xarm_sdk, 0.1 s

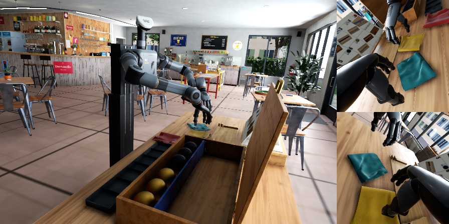R 577 -147 88, 0 0 -100, 52 85 0, 70, tips 16 4 124, 28 90 125, 6 90 125, -16 90 121. L 536 79 115, -1 0 -100, -67 75 1, 71, tips 17 -3 124, 28 -90 125, 6 -90 125, -16 -90 121. Base. Camera 848 -1445 495, -34 90 -26, 93 37 6
right.set_servo_cartesian([577.4, -147.4, 88.4, -179.9, 0.1, 148.5])
right.set_gripper_position(616)
right.move_thumb(16.4, 3.9, 123.6)
right.move_index(27.5, 90.0, 124.7)
right.move_middle(5.6, 90.0, 124.8)
right.move_ring(-16.4, 89.8, 121.4)
left.set_servo_cartesian([536.2, 78.7, 114.9, 179.6, -0.1, -138.2])
left.set_gripper_position(625)
left.move_thumb(16.6, -3.2, 123.7)
left.move_index(27.5, -90.1, 124.7)
left.move_middle(5.6, -90.4, 124.6)
left.move_ring(-16.5, -90.1, 121.2)
base.move(0.0, 0.0, 0.0)

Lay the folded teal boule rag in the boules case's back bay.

right.set_servo_cartesian([576.8, -156.5, 86.2, -179.9, 0.1, 156.5])
right.set_gripper_position(633)
right.move_thumb(16.4, 2.2, 123.6)
right.move_index(27.4, 90.5, 124.7)
right.move_middle(5.6, 90.1, 124.8)
right.move_ring(-16.4, 91.6, 121.3)
left.set_servo_cartesian([532.3, 51.6, 103.8, 179.6, -0.1, -141.7])
left.set_gripper_position(634)
left.move_thumb(16.7, -2.6, 123.6)
left.move_index(27.3, -90.0, 124.7)
left.move_middle(5.6, -90.9, 124.6)
left.move_ring(-16.3, -90.3, 121.2)
base.move(0.1, 0.0, 0.0)
